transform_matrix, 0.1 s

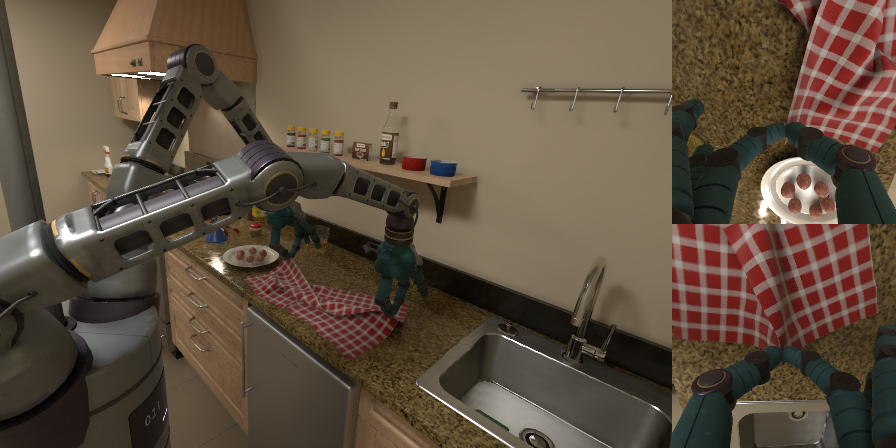R 756 357 90, 6 7 -100, 65 75 9, 0, tips 0 -17 232, 37 139 226, 0 9 236, -37 141 225. L 380 736 96, 13 13 -98, -70 -70 -18, 0, tips 0 17 232, 37 -124 232, 0 -8 235, -37 -124 232. Camera 541 -620 669, 2 95 -31, 100 0 7
right matrix: -0.757 0.651 0.055 0.756 0.654 0.754 0.065 0.357 0.001 0.085 -0.996 0.090; gripper: 0.000; thumb: 0.000 -0.017 0.232; index: 0.037 0.139 0.226; middle: 0.000 0.009 0.236; ring: -0.037 0.141 0.225
left matrix: 0.707 -0.696 0.126 0.380 -0.707 -0.696 0.125 0.736 0.001 -0.178 -0.984 0.096; gripper: 0.000; thumb: 0.000 0.017 0.232; index: 0.037 -0.124 0.232; middle: 0.000 -0.008 0.235; ring: -0.037 -0.124 0.232

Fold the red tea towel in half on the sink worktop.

right matrix: -0.757 0.651 0.056 0.756 0.653 0.755 0.065 0.356 0.000 0.085 -0.996 0.091; thumb: 0.000 -0.005 0.227; index: 0.037 0.142 0.224; middle: 0.000 -0.010 0.227; ring: -0.037 0.143 0.224
left matrix: 0.708 -0.695 0.127 0.380 -0.706 -0.696 0.126 0.735 0.001 -0.179 -0.984 0.097; thumb: 0.000 0.005 0.227; middle: 0.000 0.010 0.227
